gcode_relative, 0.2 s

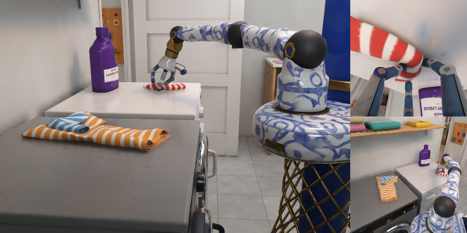R 20 -742 874, 12 -38 -92, 96 -19 20, 48, tips 0 -14 147, 32 20 148, -39 22 147. Camera 962 535 1181, -60 -75 -28, -78 63 -1

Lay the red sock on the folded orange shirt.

G91 G1 X0.0 Y0.0 Z0.0 A0.0 B0.0 C0.0 S32.5
M100 (thumb) 0.0 3.1 -0.6
M100 (index) -3.9 -2.9 1.0
